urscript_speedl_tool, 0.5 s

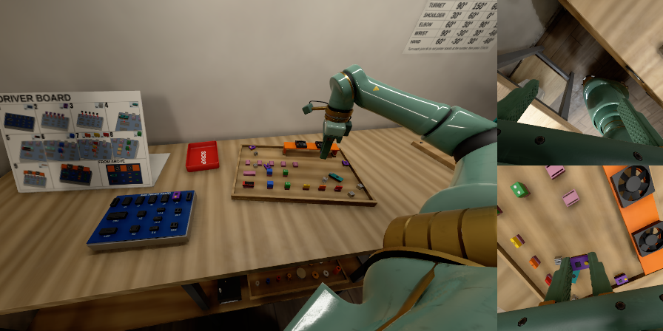R 251 322 452, 1 100 0, 33 0 94, 23. L -490 176 -37, 0 100 0, 79 0 61, 110. Base. Head -38 40. Camera 413, 0 64 77, 100 0 0

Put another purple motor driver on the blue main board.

speedl(in_tool([0.216, -0.172, -0.002, 0.00, 0.01, 1.45]), a=5) # right
rq_move(255) # right
speedl(in_tool([0.000, 0.000, 0.000, 0.00, 0.00, 0.00]), a=5) # left
rq_move(0) # left
set_base([0.000, 0.000, 0.000])
set_head([0.00, 0.00])
